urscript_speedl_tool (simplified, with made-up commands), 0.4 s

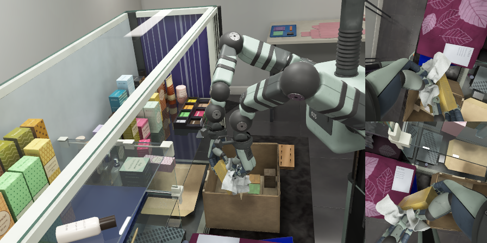R 60 753 1043, 40 65 -65, -49 75 44, 46, tips 13 9 105, 17 68 105, 3 68 105, -10 68 102. L 91 735 1000, -45 79 41, -63 -61 49, 0, tips 11 -35 104, 18 -43 106, 3 -41 107, -10 -38 102. Base. Camera 1093, -5 46 88, 99 11 0

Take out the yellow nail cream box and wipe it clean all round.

right: speedl(in_tool([0.000, 0.000, 0.000, 0.00, 0.00, 0.00]), a=5)
right: rq_move(156)
right: set_thumb([0.000, 0.000, 0.000])
right: set_index([0.000, 0.000, 0.000])
right: set_middle([0.000, 0.000, 0.000])
right: set_ring([0.000, 0.000, 0.000])
left: speedl(in_tool([-0.001, 0.000, 0.009, 0.01, -0.03, -0.01]), a=5)
left: rq_move(255)
left: set_thumb([0.000, 0.000, 0.000])
left: set_index([0.000, 0.000, 0.000])
left: set_middle([0.000, 0.000, 0.000])
left: set_ring([0.000, 0.000, 0.000])
set_base([0.000, 0.000, 0.000])
